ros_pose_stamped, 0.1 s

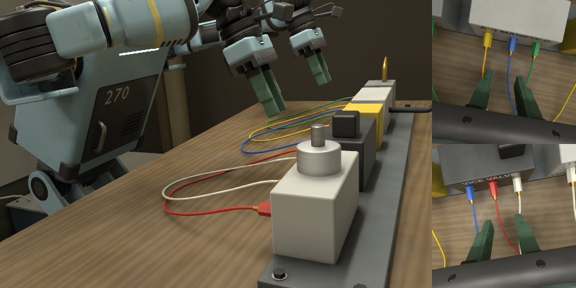R 624 -242 128, 37 1 -93, 5 -100 1, 32. L 627 106 124, 35 -2 -94, -4 -100 0, 32. Base. Camera 852 -885 263, -46 85 -27, 89 45 -9
right_pose: {position: {x: 0.6240, y: -0.2422, z: 0.1278}, orientation: {x: -0.982, y: -0.025, z: -0.189, w: 0.002}}
right_gripper: {position: 0.0324}
left_pose: {position: {x: 0.6273, y: 0.1061, z: 0.1241}, orientation: {x: 0.984, y: -0.019, z: 0.179, w: 0.005}}
left_gripper: {position: 0.0324}
base: {forward: 0.0000, left: 0.0000, turn_left: 0.000}

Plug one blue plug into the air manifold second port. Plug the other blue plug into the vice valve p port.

right_pose: {position: {x: 0.6012, y: -0.2750, z: 0.1325}, orientation: {x: -0.974, y: -0.033, z: -0.225, w: 0.005}}
left_pose: {position: {x: 0.6026, y: 0.1111, z: 0.1307}, orientation: {x: 0.974, y: -0.032, z: 0.222, w: 0.010}}
base: {forward: 0.0002, left: 0.0000, turn_left: 0.000}
